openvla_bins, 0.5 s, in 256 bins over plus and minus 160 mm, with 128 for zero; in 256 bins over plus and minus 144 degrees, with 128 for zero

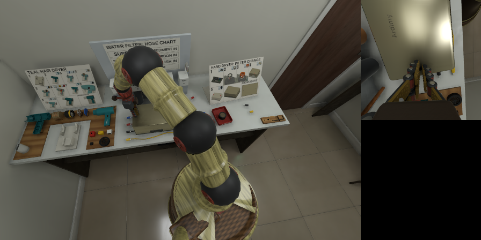R -301 -38 1029, -1 52 86, -1 86 -52, 6. Head -32 59. Camera 993, 1 -51 -86

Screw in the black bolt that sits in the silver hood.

128 128 128 128 142 151 39 128 128
